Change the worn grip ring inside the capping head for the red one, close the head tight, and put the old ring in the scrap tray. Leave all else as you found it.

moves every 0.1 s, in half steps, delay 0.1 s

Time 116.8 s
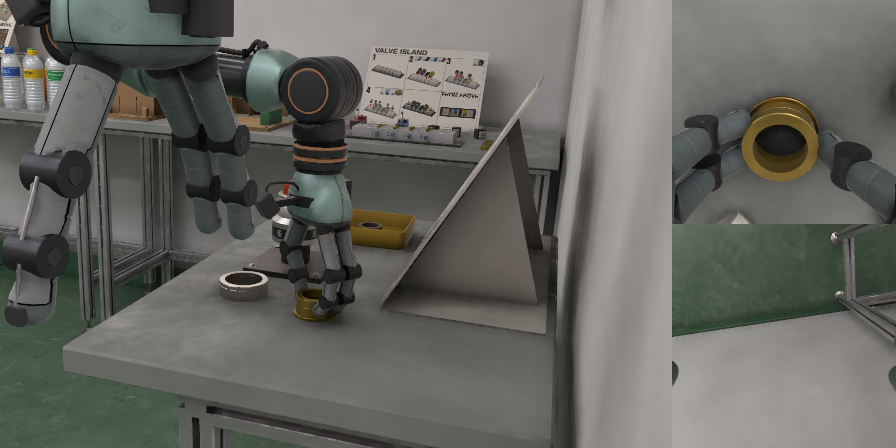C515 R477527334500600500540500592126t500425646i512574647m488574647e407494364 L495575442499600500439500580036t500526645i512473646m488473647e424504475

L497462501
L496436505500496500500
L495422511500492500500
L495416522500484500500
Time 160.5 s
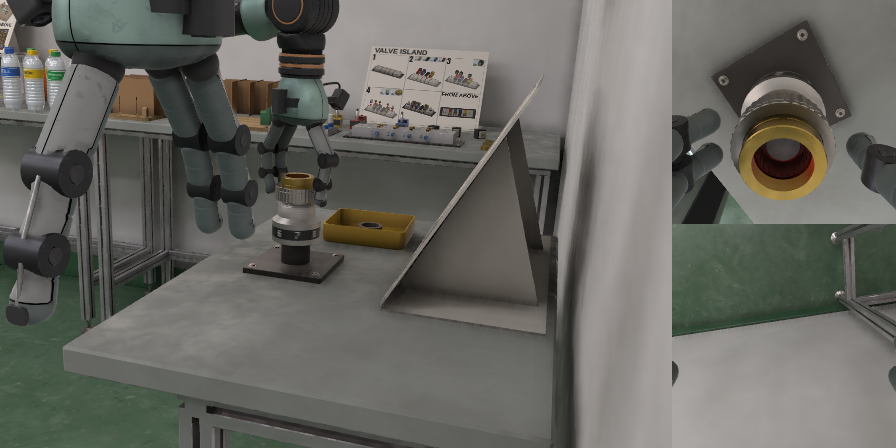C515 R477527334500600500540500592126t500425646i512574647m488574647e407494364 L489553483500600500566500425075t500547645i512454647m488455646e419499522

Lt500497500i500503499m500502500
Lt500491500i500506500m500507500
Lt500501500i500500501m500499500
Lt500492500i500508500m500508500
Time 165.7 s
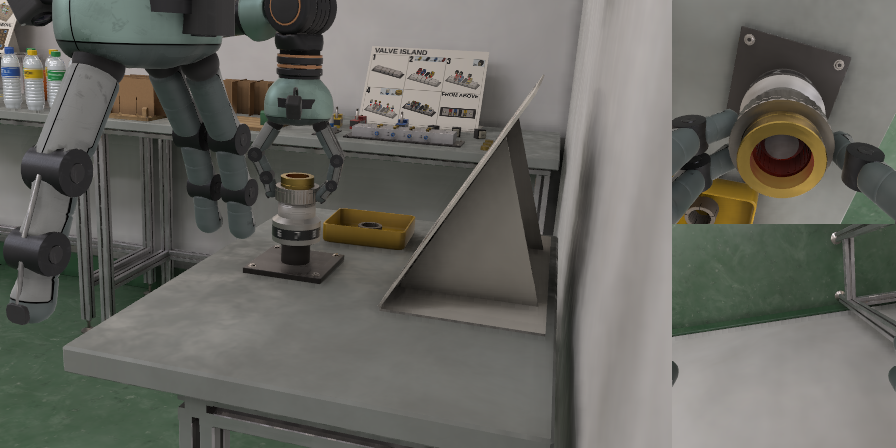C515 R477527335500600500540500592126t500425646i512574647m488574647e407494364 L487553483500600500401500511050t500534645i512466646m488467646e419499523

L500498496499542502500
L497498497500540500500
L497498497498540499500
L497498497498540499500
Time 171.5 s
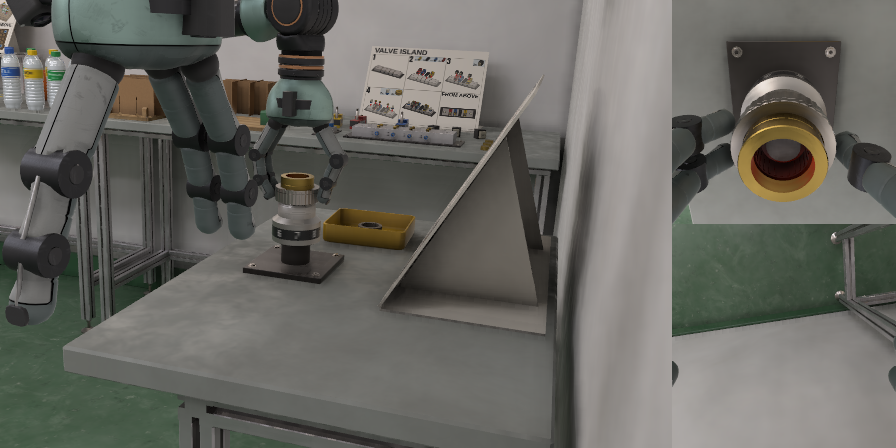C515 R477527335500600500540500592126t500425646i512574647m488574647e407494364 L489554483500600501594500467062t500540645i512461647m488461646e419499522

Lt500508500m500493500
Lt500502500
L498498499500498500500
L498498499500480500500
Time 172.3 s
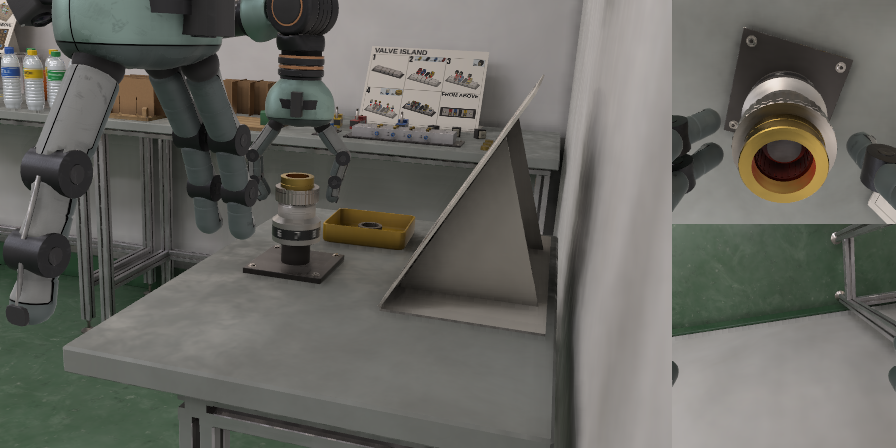C515 R477527334500600500540500592126t500425646i512574647m488574647e407494364 L489554484500600500600500502076t500548645i512454646m488454646e419499522

L498498499500400500500
L498498499500400500500
L497498501500400500500
L497498501500398500500
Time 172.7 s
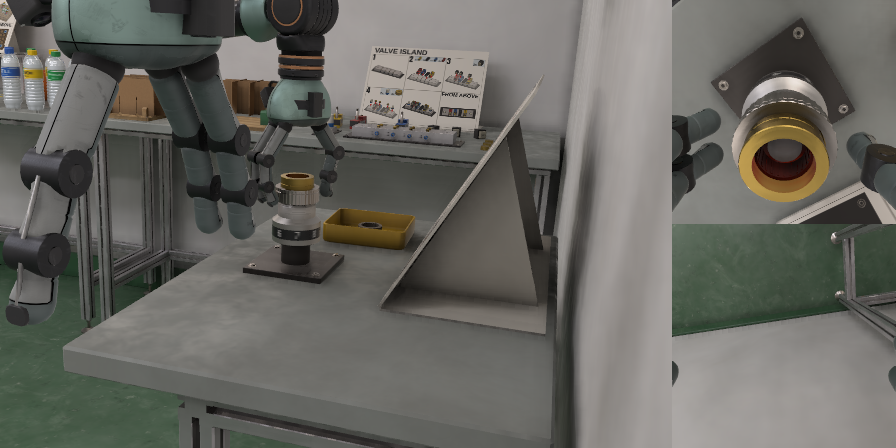C515 R477527334500600500540500592126t500425646i512574647m488574647e407494364 L488554484499600500574500567076t500548645i512454646m488454646e419499522

L497498501500400500500
L498498499500400500500
L498498499500398500500
L498498499500400500500
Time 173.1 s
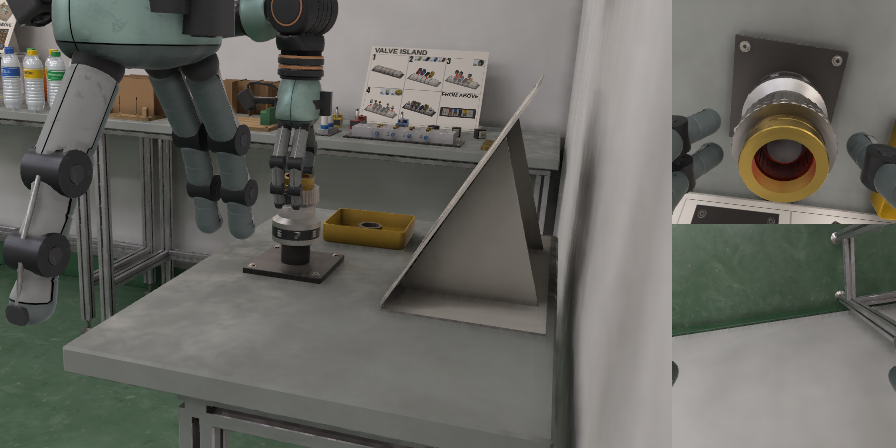C515 R477527335500600500540500592126t500425646i512574647m488574647e407494364 L488554484499600500510500599076t500548645i512454646m488454646e419499523

L498498499500400500500
L498498499500402500500
L497498501500400500500
L497498501500400500500
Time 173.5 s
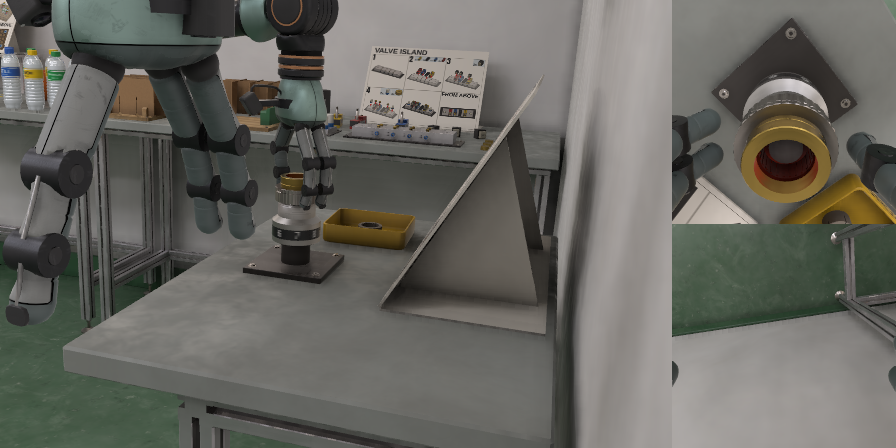C515 R477527334500600500540500592126t500425646i512574647m488574647e407494364 L487554483500600499436500577076t500548645i512454646m488454646e419499522

L497498501500398500500
L497498501500400500500
L498498499500398500500
L498498499500398500500
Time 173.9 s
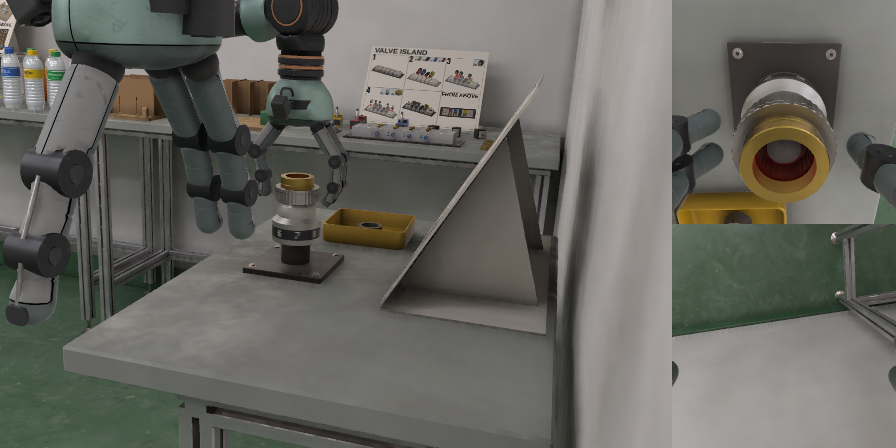C515 R477527334500600500540500592126t500425646i512574647m488574647e407494364 L487554483500600499401500515076t500548645i512454646m488454646e419499522

L498498499500398500500
L497498501500400500500
L497498501500400500500
L497498501500400500500
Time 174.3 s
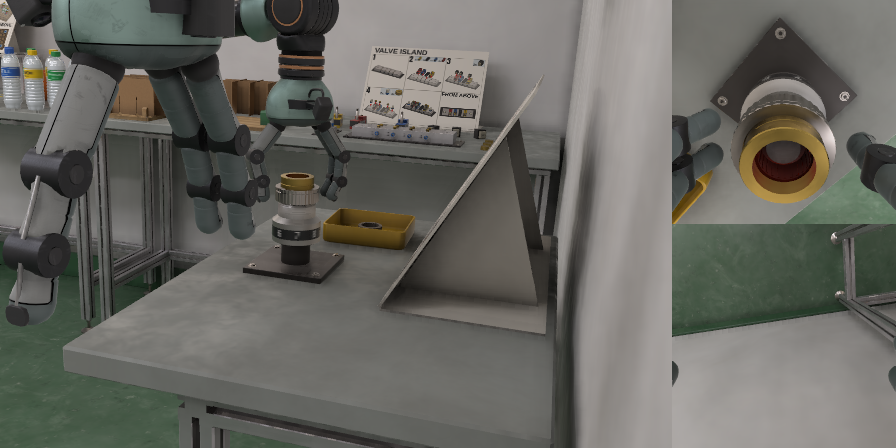C515 R477527334500600500540500592126t500425646i512574647m488574647e407494364 L488554482500600499416500445076t500548645i512454646m488454646e419499522

L498498499501400498500
L498498499501400498500
L498496499500398500500
L497498501500398500500
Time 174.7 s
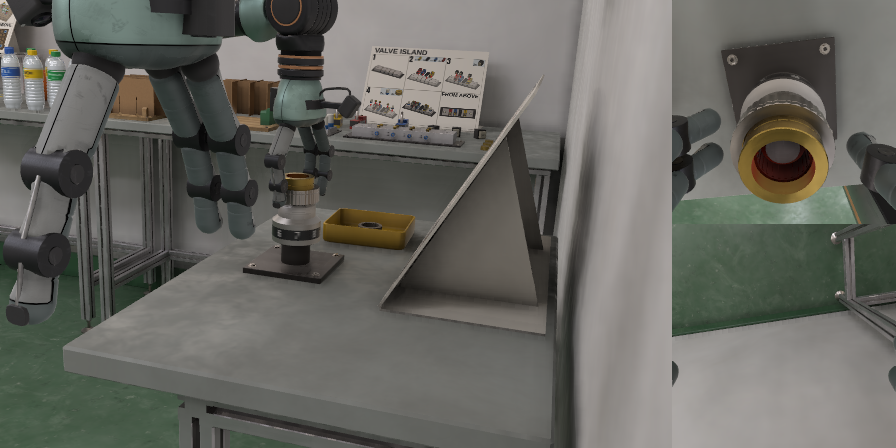C515 R477527334500600500540500592126t500425646i512574647m488574647e407494364 L488554482501600500465500406076t500548645i512454646m488454646e419499522

L497498501500402500500
L498500499500400500500
L498498499500400500500
L498498499500420500500
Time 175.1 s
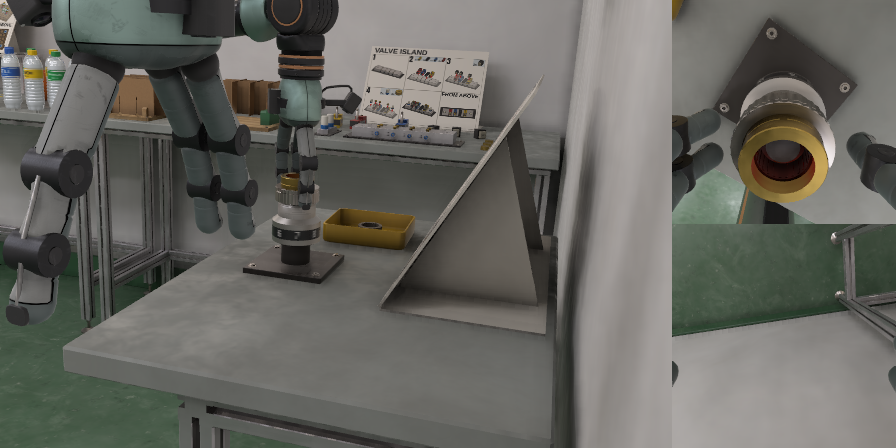C515 R477527335500600500540500592126t500425646i512574647m488574647e407494364 L489554483500600500543500410076t500548645i512454646m488454646e419499522

L497498501500442500500
L497498501500468500500
hold
hold
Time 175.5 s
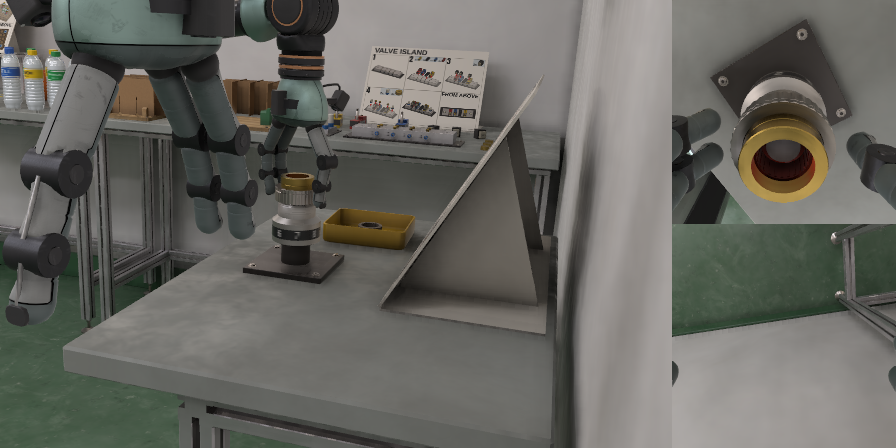C515 R477527334500600500540500592126t500425646i512574647m488574647e407494364 L489554483500600501566500425076t500548645i512454646m488454646e419499522

Lt500497500i500503500m500503500
Lt500493500i500505500m500505500
Lt500497500i500503500m500502500
Lt500491500i500507500m500507500
Lt500497500i500504500m500504500
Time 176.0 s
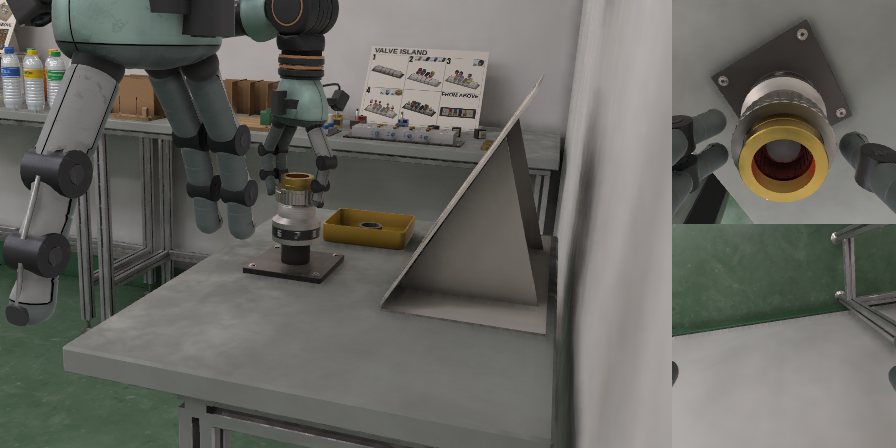C515 R477527334500600500540500592126t500425646i512574647m488574647e407494364 L489554483500600501566500425068t500543645i512458646m488458646e419499522

Lt500489500i500512500m500512500
Lt500496500i500503500m500503500
Lt500485497i500511498m500511498
Lt500473492i500519496m500519496
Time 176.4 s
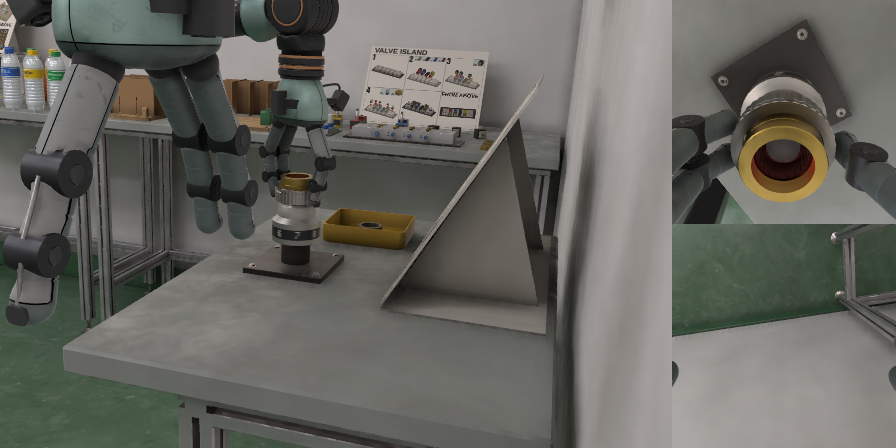C515 R477527334500600500540500592126t500425646i512574647m488574647e407494364 L489554483500600500566500425052t500535645i512465646m488466646e419499522

Lt500465487i500527493m500526493
hold
Lt500464486i500529492m500528492
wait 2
L496498500500506500500
L497498501500514500500
L497498501500526500500
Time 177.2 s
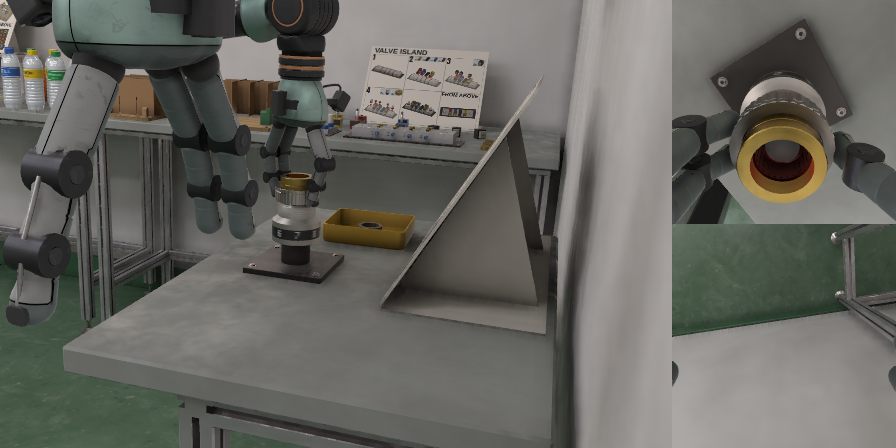C515 R477527334500600500540500592126t500425646i512574647m488574647e407494364 L489554483500600501563501423050t500534645i512466646m488467646e419499522

L496498500501534498500
L496498500501538498500
L496498500498538499500
L496498500498538499500
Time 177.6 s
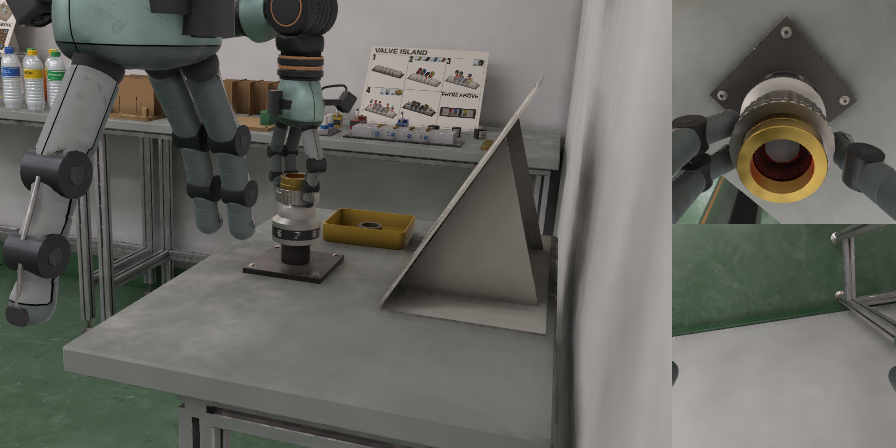C515 R477527334500600500540500592126t500425646i512574647m488574647e407494364 L489554482501600501543501410050t500534645i512466646m488467646e419500522

L496498500500540500500
L496498500500540500500
L496498500500538500500
L496498500500536500500
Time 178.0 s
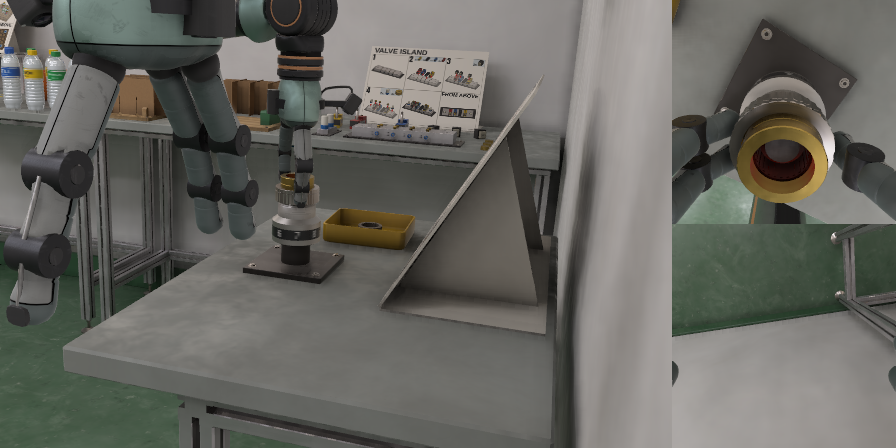C515 R477527334500600500540500592126t500425646i512574647m488574647e407494364 L489554482501600500513500401050t500534645i512466646m488467646e418499522

L496498500500538500500
L497498501500538500500
L497498501500538500500
L497498501500538500500
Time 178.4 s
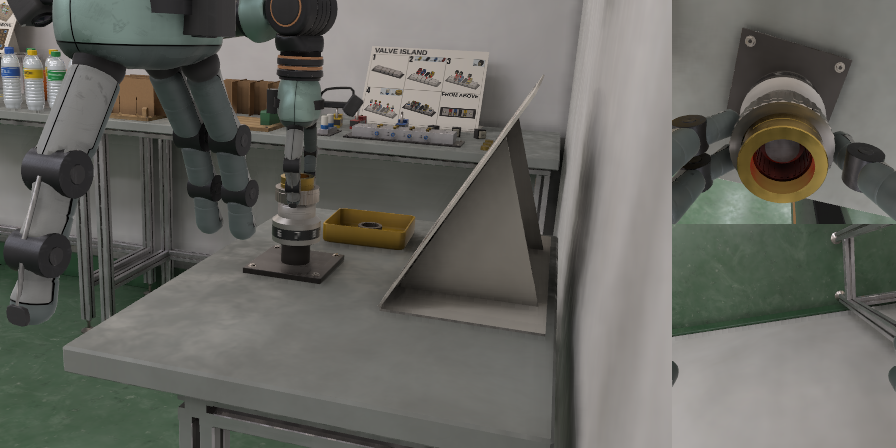C515 R477527334500600500540500592126t500425646i512574647m488574647e407494364 L488554482501600501490501401050t500534645i512466646m488467646e418500522

L497498501500538500500
L497498501500538500500
L497498501500538500500
L497498501498538499500
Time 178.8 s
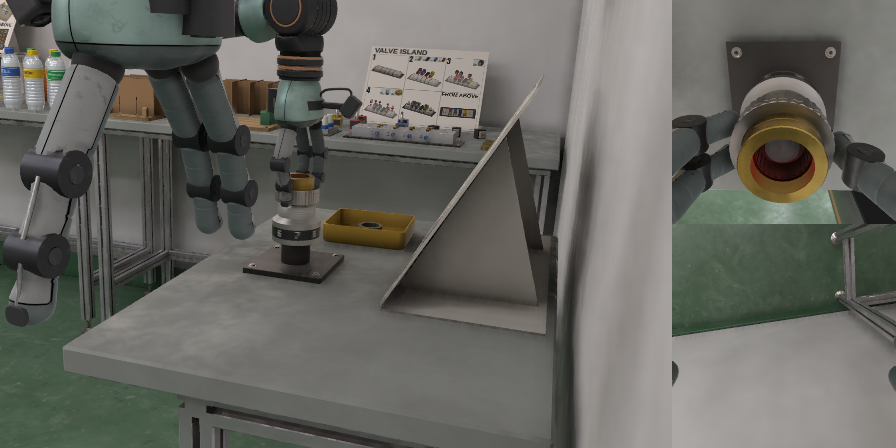C515 R477527334500600500540500592126t500425646i512574647m488574647e407494364 L488554482501600500463501407050t500534645i512466646m488467646e418500522

L497498501498538499500
L497498501500540500500
L497498501500538500500
L497498501500538500500
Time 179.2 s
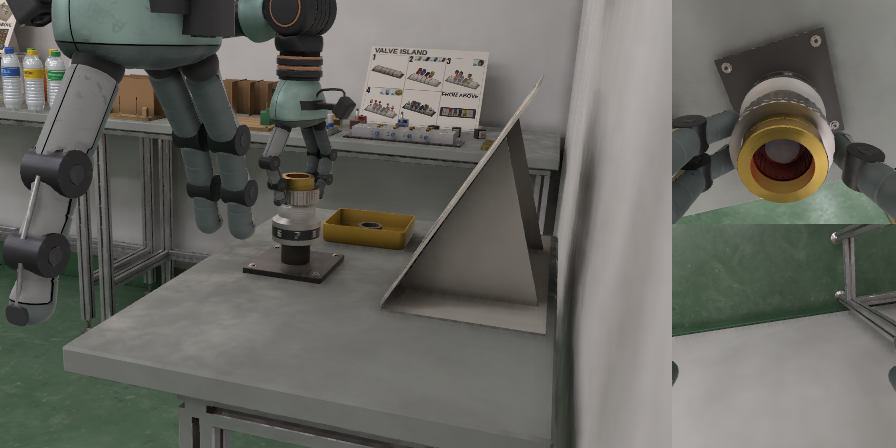C515 R477527334500600500540500592126t500425646i512574647m488574647e407494364 L488554482501600500439500421050t500534645i512466646m488467646e418499522

L497498501500538500500
L497498501500538500500
L498498499500538500500
L498498499500538500500
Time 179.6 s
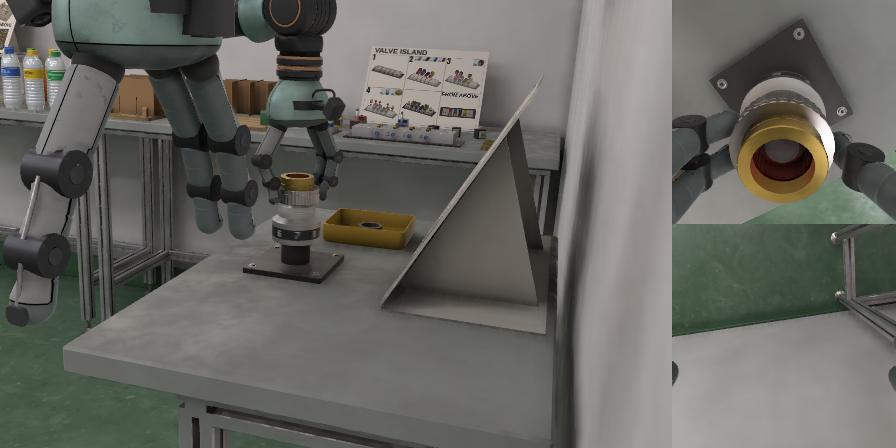C515 R477527334500600500540500592126t500425646i512574647m488574647e407494364 L488554482501600500420501440050t500534645i512466646m488467646e418499522

L498498499500538500500
L498498499500538500500
L498498499500538500500
L498498499499538502500
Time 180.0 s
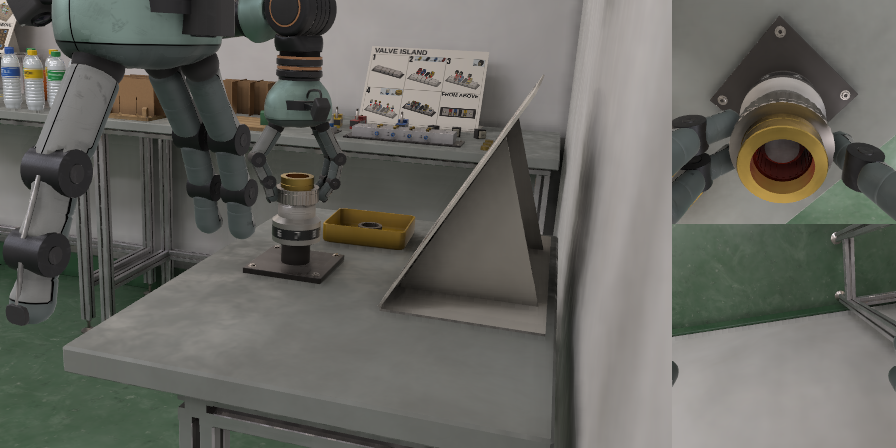C515 R477527335500600500540500592126t500425646i512574647m488574647e407494364 L487554483501600500405501468050t500534645i512466646m488467646e418499522

L498498499499538502500
L498498499500538500500
L496498498500536500500
L496498498500530500500
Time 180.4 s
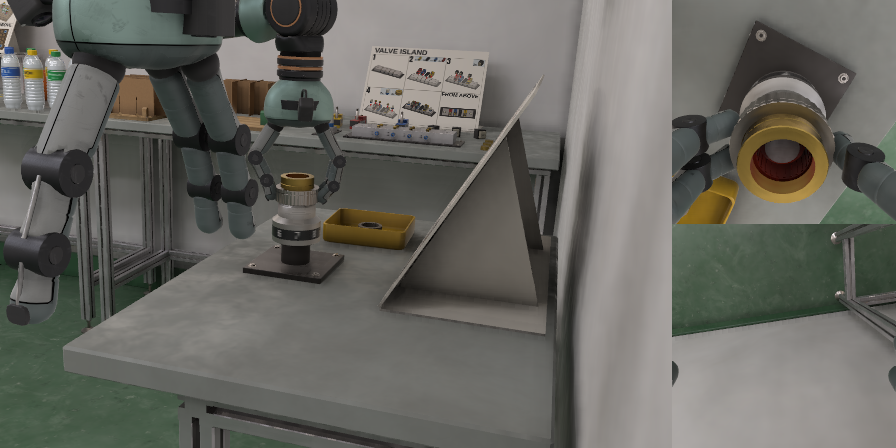C515 R477527335500600500540500592126t500425646i512574647m488574647e407494364 L487554483500600500400500491050t500534645i512466646m488467646e419499522

L496498498500522500500
L496498498500512500500
hold
hold
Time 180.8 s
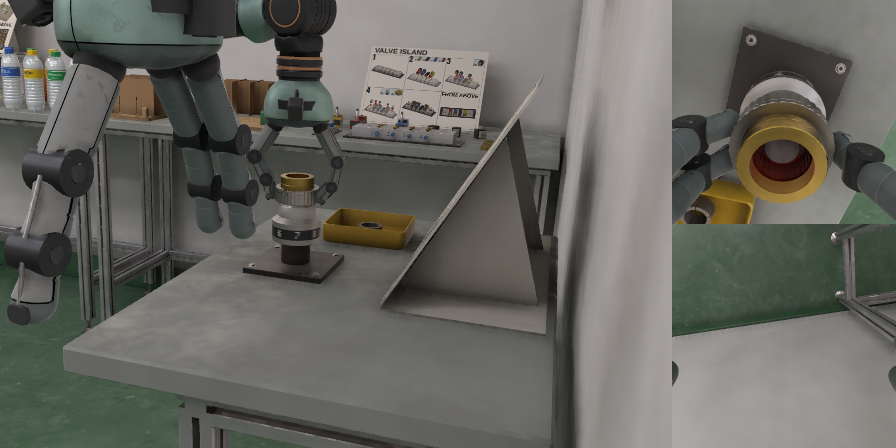C515 R477527335500600500540500592126t500425646i512574647m488574647e407494364 L487554483501600500400501505050t500534645i512466646m488467646e418499522

L496498498499504502500
L498498499499508502500
L498498499500514500500
L496498498500518500500
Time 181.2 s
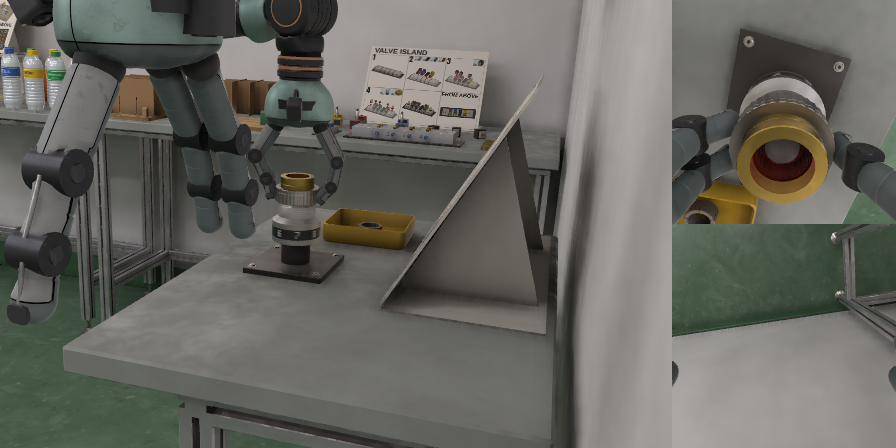C515 R477527335500600500540500592126t500425646i512574647m488574647e407494364 L487554483500600499400500509050t500534645i512466646m488467646e419499522

L496498498500520500500
L496498498500522500500
L496498498500522500500
L498498499500522500500
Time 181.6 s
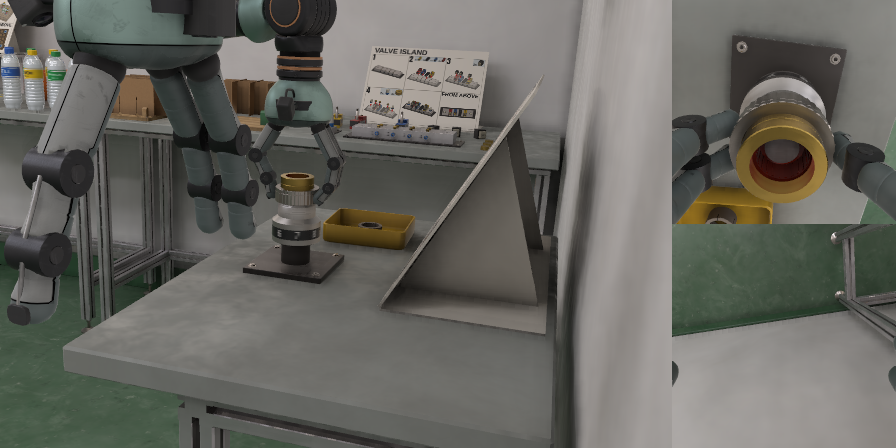C515 R477527335500600500540500592126t500425646i512574647m488574647e407494364 L487554483500600499403501524050t500534645i512466646m488467646e418499522

L498498499499520502500
L496498498500520500500
L496498498500522500500
L496498498500522500500
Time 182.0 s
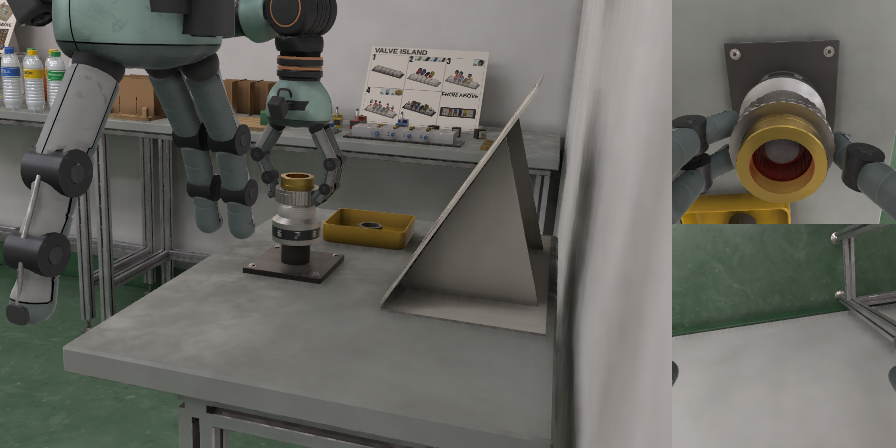C515 R477527335500600500540500592126t500425646i512574647m488574647e407494364 L487554483500600499408501540050t500534645i512466646m488467646e418499523

L496498498500522500500
L497498497500522500500
L497498497500520500500
L498500499500520500500
